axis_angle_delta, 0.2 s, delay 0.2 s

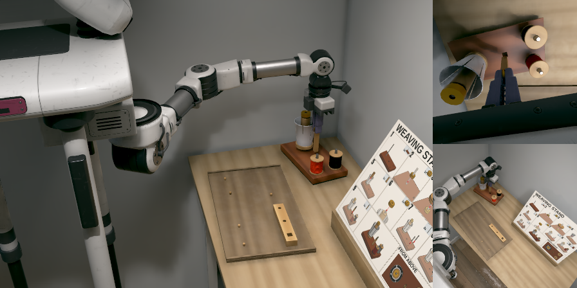R 813 280 981, 0 0 -100, 14 -99 0, 4. Base. Camera 208 -1185 1857, 16 85 -51, 98 -21 -4

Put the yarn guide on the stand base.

position: -0.1 0.0 -1.5; rotation: -0.69 -0.10 0.71 0.1; gripper: 0.4
